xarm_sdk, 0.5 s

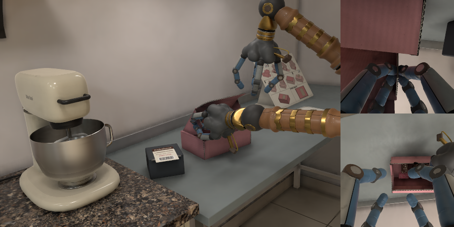R 539 -5 1113, 27 -5 -96, 81 55 20, 71, tips 0 -46 179, 46 0 179, 0 45 179, -45 0 179. L 683 157 988, 96 -11 -27, -14 64 -75, 2, tips 0 11 177, 11 0 177, 1 -10 177, -11 0 175. Base. Camera -85 955 1351, 73 -63 -27, -67 -74 -8
right.set_servo_cartesian([538.9, -5.2, 1113.3, 168.4, 11.1, 121.8])
right.set_gripper_position(311)
right.move_thumb(0.0, -45.7, 178.6)
right.move_index(45.8, -0.3, 178.5)
right.move_middle(-0.2, 45.4, 178.8)
right.move_ring(-45.4, -0.4, 179.1)
left.set_servo_cartesian([682.9, 157.4, 988.0, -109.8, 36.7, -108.6])
left.set_gripper_position(9)
left.move_thumb(0.0, 11.3, 177.1)
left.move_index(10.8, 0.3, 176.8)
left.move_middle(1.2, -10.3, 177.2)
left.move_ring(-11.1, 0.5, 175.5)
base.move(0.0, 0.0, 0.0)

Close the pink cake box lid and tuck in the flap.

right.set_servo_cartesian([576.7, 25.4, 1120.7, 177.3, 2.9, 122.9])
right.set_gripper_position(353)
right.move_thumb(0.0, -50.7, 178.6)
right.move_index(50.3, -0.3, 178.6)
right.move_middle(-0.2, 50.7, 178.8)
right.move_ring(-50.3, -0.4, 179.1)
left.set_servo_cartesian([682.9, 158.0, 987.6, -109.7, 36.6, -108.5])
left.set_gripper_position(0)
left.move_thumb(5.0, -10.4, 162.3)
left.move_index(-17.2, 8.3, 155.8)
left.move_middle(-3.4, 19.5, 154.2)
left.move_ring(1.9, -3.4, 167.5)
base.move(-0.2, 0.0, 0.0)
